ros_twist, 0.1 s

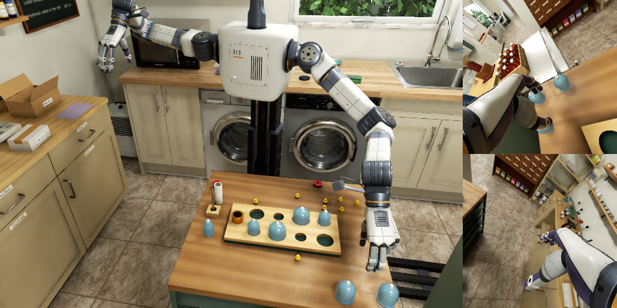R 379 -420 433, 0 0 -100, 100 0 0, 96, tips 15 -12 123, 21 106 124, 4 106 125, -13 107 122, -28 104 102. L 612 548 100, 0 -1 -100, -92 -39 0, 66, tips 15 -7 124, 24 -87 126, 6 -87 125, -10 -40 66, -22 -40 59. Base. Camera 1286 469 818, -75 -36 -55, -42 91 -2

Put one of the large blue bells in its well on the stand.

right_twist: {linear: {x: 0.000, y: 0.000, z: 0.000}, angular: {x: 0.00, y: 0.00, z: 0.00}}
right_gripper: {position: 0.096}
right_thumb: {thumb_x: 0.000, thumb_y: 0.000, thumb_z: 0.000}
right_index: {index_x: 0.000, index_y: 0.000, index_z: 0.000}
right_middle: {middle_x: 0.000, middle_y: 0.000, middle_z: 0.000}
right_ring: {ring_x: 0.000, ring_y: 0.000, ring_z: 0.000}
right_little: {little_x: 0.000, little_y: 0.000, little_z: 0.000}
left_twist: {linear: {x: 0.117, y: 0.178, z: -0.008}, angular: {x: -0.01, y: 0.00, z: 0.58}}
left_gripper: {position: 0.066}
left_thumb: {thumb_x: 0.000, thumb_y: 0.000, thumb_z: 0.000}
left_index: {index_x: 0.000, index_y: 0.000, index_z: 0.000}
left_middle: {middle_x: 0.000, middle_y: 0.000, middle_z: 0.000}
left_ring: {ring_x: 0.000, ring_y: 0.000, ring_z: 0.000}
left_little: {little_x: 0.000, little_y: 0.000, little_z: 0.000}
cmd_vel: {linear: {x: 0.000, y: 0.000}, angular: {z: 0.00}}
